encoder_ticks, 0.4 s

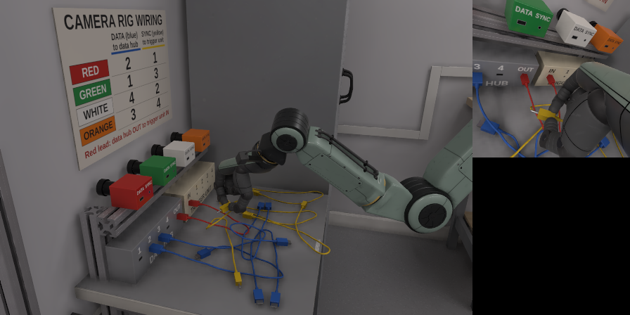R joints -37 31 96 -29 -96 51, 652 329 83, 11 14 -98, 93 -36 5, 0, tips 22 42 129, 24 67 131, 8 54 76, -14 52 67. Torso joints 544. Camera 197 963 512, 53 -77 -36, -83 -56 0
1623,2395,3145,1721,961,2626,0,22,42,129,24,67,131,8,54,76,-14,52,67,544

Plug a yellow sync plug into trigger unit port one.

1625,2410,3117,1664,926,2706,0,23,52,124,26,57,125,8,53,77,-14,52,67,544
